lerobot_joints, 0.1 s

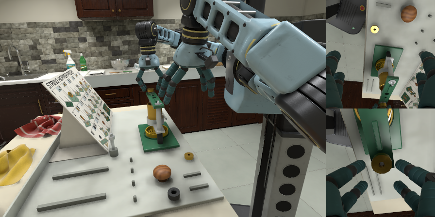R joints 107 17 -87 91 -73 97 -117, 428 -2 196, -2 0 -100, 97 22 -2, 42, tips 18 -29 131, 19 29 131, -19 28 131, -19 -29 131. L joints 129 95 -83 143 -53 104 90, 261 259 242, 14 -21 -97, 85 53 1, 112, tips 18 66 131, 19 -66 131, -19 -67 131, -19 66 131. Torso joints 654. Base. Camera 229 754 377, 19 -92 -34, -98 -18 -4
{"right_j1.pos": 106.9, "right_j2.pos": 16.8, "right_j3.pos": -87.5, "right_j4.pos": 90.9, "right_j5.pos": -72.6, "right_j6.pos": 97.1, "right_j7.pos": -117.2, "right_grip.pos": 38, "right_thumb_x.pos": 18.4, "right_thumb_y.pos": -29.2, "right_thumb_z.pos": 130.8, "right_index_x.pos": 18.6, "right_index_y.pos": 29.0, "right_index_z.pos": 130.6, "right_middle_x.pos": -18.6, "right_middle_y.pos": 28.5, "right_middle_z.pos": 130.6, "right_ring_x.pos": -18.6, "right_ring_y.pos": -28.7, "right_ring_z.pos": 130.8, "left_j1.pos": 129.1, "left_j2.pos": 94.8, "left_j3.pos": -83.2, "left_j4.pos": 143.3, "left_j5.pos": -52.7, "left_j6.pos": 103.7, "left_j7.pos": 89.5, "left_grip.pos": 100, "left_thumb_x.pos": 18.2, "left_thumb_y.pos": 66.1, "left_thumb_z.pos": 131.5, "left_index_x.pos": 18.6, "left_index_y.pos": -65.9, "left_index_z.pos": 131.1, "left_middle_x.pos": -18.6, "left_middle_y.pos": -66.5, "left_middle_z.pos": 131.1, "left_ring_x.pos": -18.6, "left_ring_y.pos": 66.3, "left_ring_z.pos": 131.1, "t1.pos": 653.7, "forward.pos": 0.0, "left.pos": 0.0, "turn_left.pos": 0.0}

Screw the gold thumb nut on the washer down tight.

{"right_j1.pos": 105.1, "right_j2.pos": 15.3, "right_j3.pos": -85.7, "right_j4.pos": 88.4, "right_j5.pos": -74.6, "right_j6.pos": 98.9, "right_j7.pos": -141.1, "right_grip.pos": 38, "right_thumb_x.pos": 18.4, "right_thumb_y.pos": -30.0, "right_thumb_z.pos": 131.0, "right_index_x.pos": 18.6, "right_index_y.pos": 29.4, "right_index_z.pos": 130.6, "right_middle_x.pos": -18.6, "right_middle_y.pos": 28.6, "right_middle_z.pos": 130.3, "right_ring_x.pos": -18.6, "right_ring_y.pos": -28.6, "right_ring_z.pos": 130.5, "left_j1.pos": 129.1, "left_j2.pos": 94.8, "left_j3.pos": -83.2, "left_j4.pos": 143.3, "left_j5.pos": -52.7, "left_j6.pos": 103.7, "left_j7.pos": 89.5, "left_grip.pos": 100, "left_thumb_x.pos": 18.2, "left_thumb_y.pos": 66.1, "left_thumb_z.pos": 131.5, "left_index_x.pos": 18.6, "left_index_y.pos": -65.8, "left_index_z.pos": 131.2, "left_middle_x.pos": -18.6, "left_middle_y.pos": -66.4, "left_middle_z.pos": 131.2, "left_ring_x.pos": -18.6, "left_ring_y.pos": 66.2, "left_ring_z.pos": 131.2, "t1.pos": 653.7, "forward.pos": 0.0, "left.pos": 0.0, "turn_left.pos": 0.0}
